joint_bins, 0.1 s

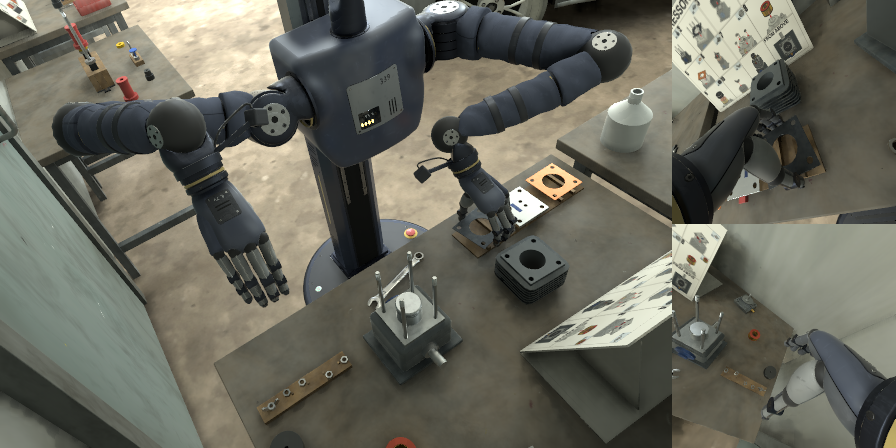R joints 25 112 3 117 105 -73 28, 411 -396 335, 0 0 -100, 100 0 0, 96, tips 15 -12 123, 21 106 124, 4 106 125, -13 107 122, -28 104 102. L joints 93 25 -113 138 45 -95 127, 377 69 37, 0 -1 -100, -99 -15 0, 82, tips 15 4 124, 21 -94 125, 4 -91 125, -13 -95 121, -27 -88 109. Torso joints 577. Base. Camera 894 -457 894, -63 25 -74, 52 84 -16

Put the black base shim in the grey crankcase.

127 128 129 128 128 128 128 255 128 128 128 128 128 128 128 128 128 128 128 128 128 128 128 132 128 135 129 137 126 125 178 128 128 128 128 128 128 128 128 128 128 128 128 128 128 128 128 128 128 128
